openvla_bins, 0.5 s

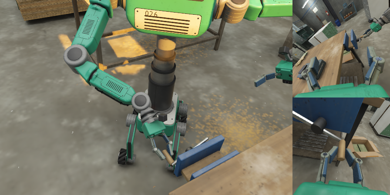R 72 208 840, 42 86 -30, -88 29 -39, 21. L 442 -31 796, -68 61 -41, -64 -22 73, 116. Camera 1463, 4 -74 -67

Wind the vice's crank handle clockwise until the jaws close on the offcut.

115 114 140 126 129 129 140 129 128 128 128 128 128 255
